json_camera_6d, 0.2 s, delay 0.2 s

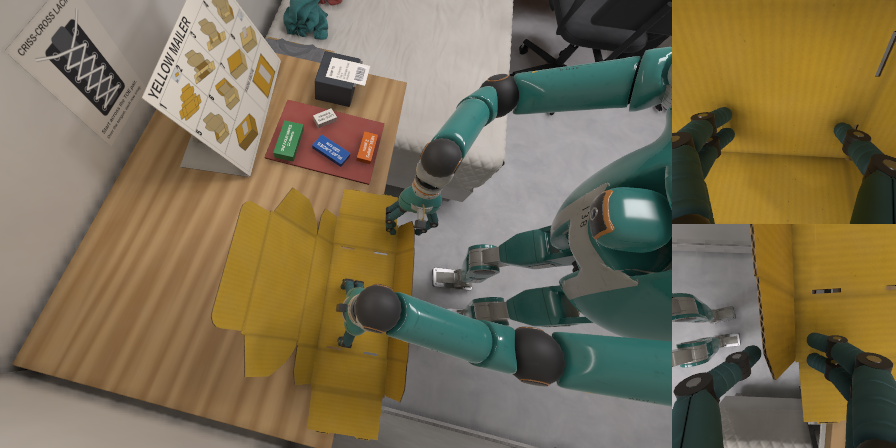R 175 11 759, -9 57 81, -99 -16 0, 46, tips 0 -32 145, 12 31 147, -12 31 147. L 22 203 696, -19 30 93, -15 93 -33, 103, tips 0 60 146, 12 -59 146, -12 -59 146. Base. Camera 741, 5 -34 -94
{"right": {"position": [0.175, 0.011, 0.759], "rotation": [-0.130, 0.803, -0.581, -0.987, -0.158, 0.002], "gripper": 0.046, "thumb": [0.000, -0.032, 0.145], "index": [0.012, 0.031, 0.147], "middle": [-0.012, 0.031, 0.147]}, "left": {"position": [0.022, 0.203, 0.696], "rotation": [0.971, 0.200, 0.130, -0.148, 0.932, -0.332], "gripper": 0.103, "thumb": [0.000, 0.060, 0.146], "index": [0.012, -0.059, 0.146], "middle": [-0.012, -0.059, 0.146]}, "base": [0.000, 0.000, 0.000]}

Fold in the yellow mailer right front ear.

{"right": {"position": [0.172, 0.012, 0.760], "rotation": [-0.131, 0.804, -0.580, -0.987, -0.158, 0.004], "gripper": 0.046, "thumb": [0.000, -0.032, 0.146], "index": [0.012, 0.031, 0.147], "middle": [-0.012, 0.031, 0.147]}, "left": {"position": [0.023, 0.209, 0.709], "rotation": [0.972, 0.200, 0.122, -0.151, 0.933, -0.328], "gripper": 0.103, "thumb": [0.000, 0.060, 0.145], "index": [0.012, -0.061, 0.147], "middle": [-0.012, -0.059, 0.146]}, "base": [0.000, 0.000, 0.000]}
